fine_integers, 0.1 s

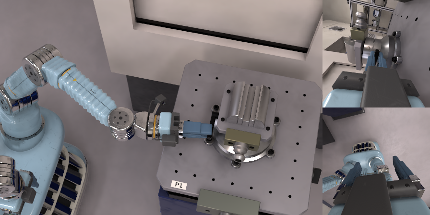R 320 -203 62, 0 0 -100, 0 -100 0, 94. L 742 70 131, 99 14 0, 0 0 -100, 12. Camera 806 -480 1405, -14 42 -90, 97 24 -4
32040,-20343,6177,-31404,5,28,9400,74195,6986,13114,-12718,11073,-11063,1184

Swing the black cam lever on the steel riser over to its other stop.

32033,-20351,6176,-31407,3,14,9400,74289,6949,13462,-13239,10839,-11458,2
